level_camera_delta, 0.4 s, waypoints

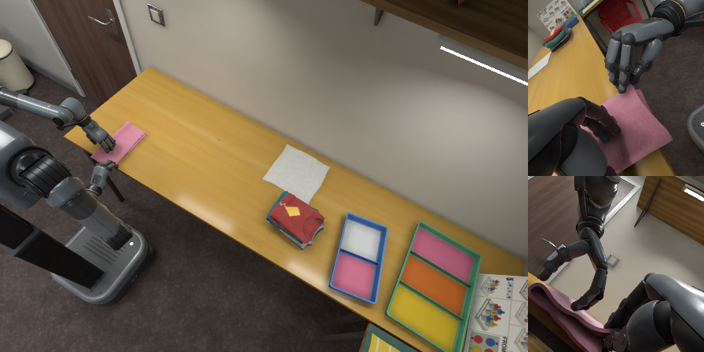R -584 1273 748, 24 56 79, 16 -83 54, 0, tips 15 38 124, 24 52 126, 6 50 125, -13 47 121. L -652 1269 853, -7 100 3, -90 -8 43, 64, tips 16 -7 124, 27 -87 124, 6 -87 124, -16 -87 121. Base. Camera 2115, 10 86 50, 99 -11 0

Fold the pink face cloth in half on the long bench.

R500500500t508540478i498473486m500489494r500501501 L495478503500499500501t500500500i500500501m500500501r500500500
